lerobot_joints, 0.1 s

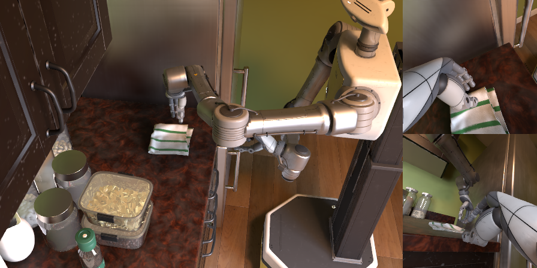R joints 23 -5 -80 91 -81 -102 98, 448 125 962, 90 -4 -43, 38 -37 85, 15, tips 15 29 134, 16 73 136, 7 47 80, -11 43 71. L joints 86 40 -81 91 97 -60 -8, 670 34 978, -8 24 -97, -25 94 25, 25, tips 15 -30 134, 25 -71 135, 7 -71 135, -11 -72 131. Torso joints 733. Camera 415 1296 2099, 10 -72 -69, -99 -14 1
{"right_j1.pos": 22.6, "right_j2.pos": -5.1, "right_j3.pos": -80.0, "right_j4.pos": 91.5, "right_j5.pos": -81.4, "right_j6.pos": -102.4, "right_j7.pos": 98.0, "right_grip.pos": 14, "right_thumb_x.pos": 15.0, "right_thumb_y.pos": 28.8, "right_thumb_z.pos": 134.4, "right_index_x.pos": 16.4, "right_index_y.pos": 73.1, "right_index_z.pos": 135.6, "right_middle_x.pos": 6.8, "right_middle_y.pos": 46.8, "right_middle_z.pos": 80.2, "right_ring_x.pos": -10.8, "right_ring_y.pos": 43.4, "right_ring_z.pos": 71.0, "left_j1.pos": 85.7, "left_j2.pos": 40.1, "left_j3.pos": -80.5, "left_j4.pos": 91.0, "left_j5.pos": 96.5, "left_j6.pos": -59.5, "left_j7.pos": -8.4, "left_grip.pos": 24, "left_thumb_x.pos": 15.2, "left_thumb_y.pos": -30.1, "left_thumb_z.pos": 134.4, "left_index_x.pos": 25.1, "left_index_y.pos": -71.1, "left_index_z.pos": 135.3, "left_middle_x.pos": 6.5, "left_middle_y.pos": -71.2, "left_middle_z.pos": 135.5, "left_ring_x.pos": -11.2, "left_ring_y.pos": -71.9, "left_ring_z.pos": 131.2, "t1.pos": 732.5}

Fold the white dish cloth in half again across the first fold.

{"right_j1.pos": 22.6, "right_j2.pos": -5.1, "right_j3.pos": -79.9, "right_j4.pos": 91.7, "right_j5.pos": -81.4, "right_j6.pos": -102.4, "right_j7.pos": 97.7, "right_grip.pos": 15, "right_thumb_x.pos": 15.3, "right_thumb_y.pos": 28.8, "right_thumb_z.pos": 134.5, "right_index_x.pos": 16.3, "right_index_y.pos": 72.8, "right_index_z.pos": 135.6, "right_middle_x.pos": 6.7, "right_middle_y.pos": 46.5, "right_middle_z.pos": 80.3, "right_ring_x.pos": -10.9, "right_ring_y.pos": 43.4, "right_ring_z.pos": 71.1, "left_j1.pos": 85.7, "left_j2.pos": 39.7, "left_j3.pos": -79.7, "left_j4.pos": 90.4, "left_j5.pos": 100.2, "left_j6.pos": -60.7, "left_j7.pos": -18.9, "left_grip.pos": 24, "left_thumb_x.pos": 15.3, "left_thumb_y.pos": -29.9, "left_thumb_z.pos": 134.4, "left_index_x.pos": 25.1, "left_index_y.pos": -71.2, "left_index_z.pos": 135.4, "left_middle_x.pos": 6.7, "left_middle_y.pos": -71.3, "left_middle_z.pos": 135.8, "left_ring_x.pos": -11.1, "left_ring_y.pos": -72.0, "left_ring_z.pos": 131.2, "t1.pos": 730.7}
